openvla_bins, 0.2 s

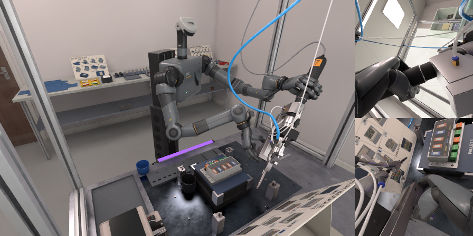R 402 154 832, 85 51 -10, -52 85 -10, 61, tips 14 14 123, 28 92 125, 6 91 125, -14 43 56. L 558 -92 732, 65 60 -46, 27 38 89, 0, tips 17 -31 121, 24 -48 123, 6 -47 121, -13 -46 119. Base. Camera 692, -3 -88 -47

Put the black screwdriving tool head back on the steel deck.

129 128 129 127 126 127 123 128 128 128 128 128 128 128 128 128 128 128 128 129 127 130 128 126 127 0 128 128 128 128 128 128 128 128 128 128 128 128 128 128 128
